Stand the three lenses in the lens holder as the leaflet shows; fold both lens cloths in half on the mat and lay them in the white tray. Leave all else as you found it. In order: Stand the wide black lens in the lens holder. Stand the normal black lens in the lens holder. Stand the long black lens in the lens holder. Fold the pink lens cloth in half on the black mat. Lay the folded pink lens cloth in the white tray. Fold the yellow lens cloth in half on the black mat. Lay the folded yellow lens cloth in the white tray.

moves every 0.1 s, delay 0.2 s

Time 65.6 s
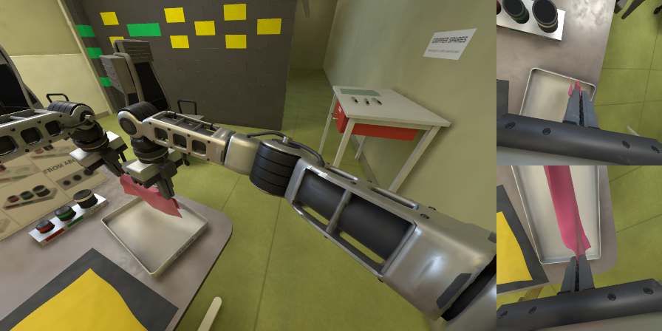C535 R443582334498600501546500589003e511538308 L393581360491596525547481586003e398526273

L499500499 B499500477
R499500499 B500500485
L498500499
hold
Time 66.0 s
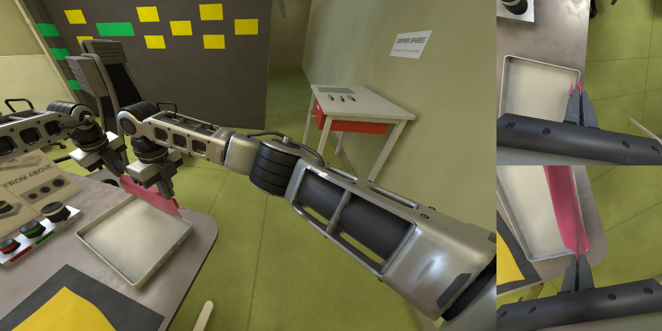C535 R443582333498600501546500589003e511538308 L393581359491596525547481586003e398526272

hold
hold
hold
hold
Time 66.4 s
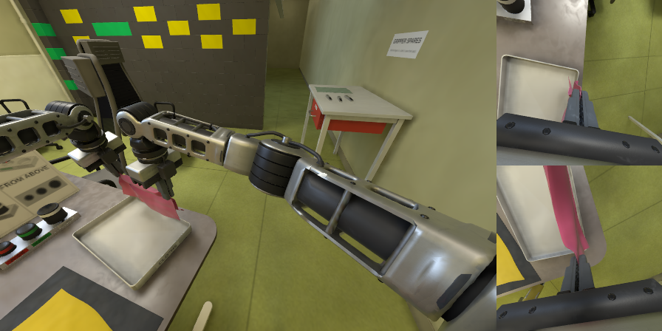C535 R443582333498600501546500589003e511538308 L393581359491596526547481586003e398526272

hold
hold
hold
hold
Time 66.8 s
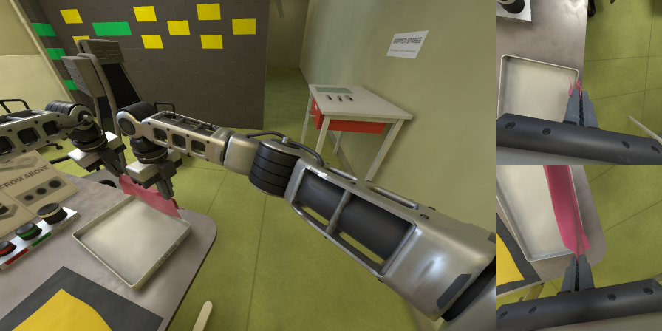C535 R443582333498600501546500589003e511538308 L393581359491596526547481586003e398526272

hold
hold
hold
hold
